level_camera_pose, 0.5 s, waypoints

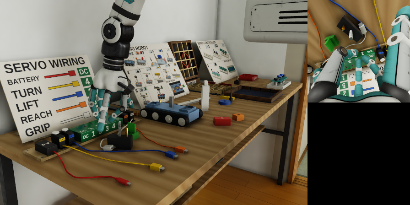R -143 255 794, -18 98 5, -94 -19 28, 17, tips 0 -16 146, 110 -36 132, 10 13 147, -9 13 146, -113 -37 129. Base. Camera 342, 0 26 97, 100 0 0
R464564448482598505406481528017t500500500i500500500m500500500r500500500l500500500 B500500500

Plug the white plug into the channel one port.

R464575450482598505405481523017t500499500i504499496r500501500l500500499
